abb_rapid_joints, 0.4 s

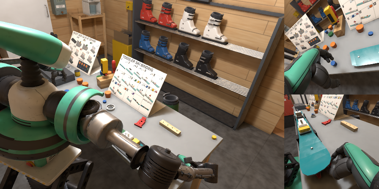R joints 97 109 -129 80 155 -70 -69, 224 -503 18, -23 59 -77, 93 36 1, 10, tips 15 29 124, 15 64 125, 6 44 74, -10 40 66, -21 39 59. L joints 84 91 -79 133 61 -63 49, 434 300 171, 0 1 -100, -100 0 0, 63, tips 15 -8 125, 24 -85 125, 6 -86 126, -10 -40 66, -22 -39 60. Torso joints 257. Base. Camera -371 -571 817, 78 30 -55, 39 -92 5
T_ROB_R: MoveAbsJ [97.0,109.3,-128.9,80.1,154.6,-69.9,-69.4], vmax, fine, tool0;
T_ROB_R: g_MoveTo 10.2;
T_ROB_R: Set_thumb [14.8,28.7,124.1];
T_ROB_R: Set_index [15.1,64.2,124.9];
T_ROB_R: Set_middle [6.1,43.5,74.2];
T_ROB_R: Set_ring [-10.0,40.1,65.9];
T_ROB_R: Set_little [-21.4,38.8,59.5];
T_ROB_L: MoveAbsJ [83.8,90.5,-79.4,133.2,61.1,-62.7,49.5], vmax, fine, tool0;
T_ROB_L: g_MoveTo 62.5;
T_ROB_L: Set_thumb [14.8,-8.1,124.6];
T_ROB_L: Set_index [23.8,-85.5,125.4];
T_ROB_L: Set_middle [6.3,-85.9,125.6];
T_ROB_L: Set_ring [-9.7,-40.0,66.1];
T_ROB_L: Set_little [-21.6,-39.3,59.6];
Set_torso [257.0];
Set_base [0.0,0.0,0.0];

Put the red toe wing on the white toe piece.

T_ROB_R: MoveAbsJ [97.0,109.3,-129.7,80.7,154.9,-69.0,-69.9], vmax, fine, tool0;
T_ROB_R: g_MoveTo 10.5;
T_ROB_R: Set_thumb [14.9,28.5,124.2];
T_ROB_R: Set_index [14.8,64.8,125.0];
T_ROB_R: Set_middle [6.1,43.4,74.0];
T_ROB_R: Set_ring [-10.0,40.1,66.0];
T_ROB_R: Set_little [-21.1,38.8,59.5];
T_ROB_L: Set_thumb [14.8,-7.9,124.6];
T_ROB_L: Set_index [23.8,-84.8,125.4];
T_ROB_L: Set_middle [6.3,-85.2,125.6];
T_ROB_L: Set_little [-21.4,-39.4,59.6];
